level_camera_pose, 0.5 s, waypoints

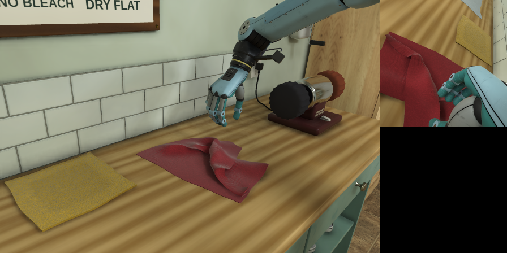R 120 294 762, 10 99 8, -79 13 -61, 36, tips 15 21 124, 21 72 125, 4 73 125, -12 73 121, -28 75 109. Camera 1285, 1 39 92, 100 -3 0
R530573440510599508421513439036t500500500i500500500m500500500r500500500l500500500

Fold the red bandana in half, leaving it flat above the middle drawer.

R535578450499600499417499445037m500501500l500499500
